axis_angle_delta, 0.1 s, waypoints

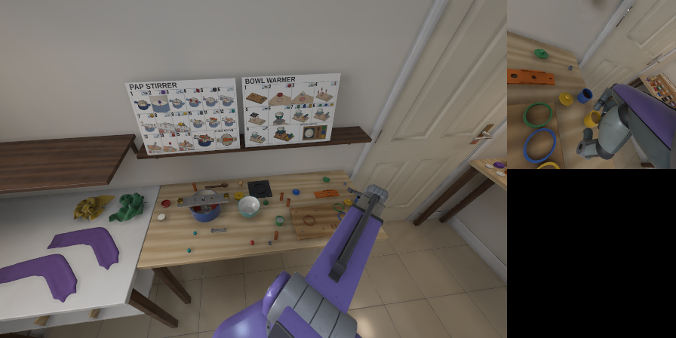R 319 -593 101, 0 1 -100, 42 -91 -1, 19, tips 17 21 105, 17 74 105, 6 37 87, -8 31 79, -18 32 71. Base. Camera 29 133 893, 66 -31 -69, -43 -90 0

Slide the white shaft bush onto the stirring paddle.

position: -8.2 -4.4 -1.0; rotation: -0.15 0.08 -0.98 3.6; gripper: 1.9; thumb: 0.1 0.0 0.0; index: 0.0 0.0 0.0; middle: 0.0 0.0 0.0; ring: 0.0 0.0 -0.1; little: 0.0 0.0 0.0
base: 0.1 0.0 0.0
